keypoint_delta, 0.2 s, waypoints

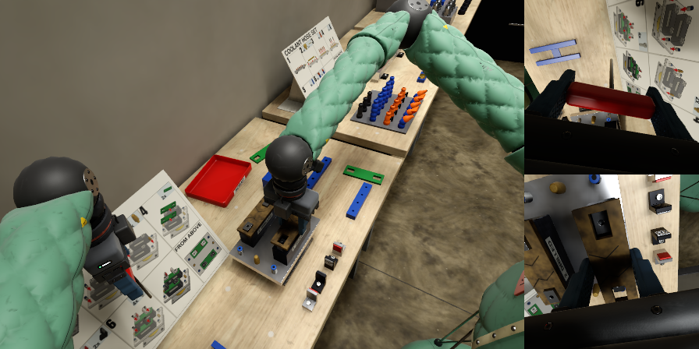R 9 582 423, 0 100 0, 83 1 -55, 43. L -286 459 256, 0 100 0, -53 0 85, 83. Base. Camera 738, -7 70 72, 99 11 0

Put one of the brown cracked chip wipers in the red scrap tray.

R487499517509500494493500505 L501499500512500480487500519 B500500500
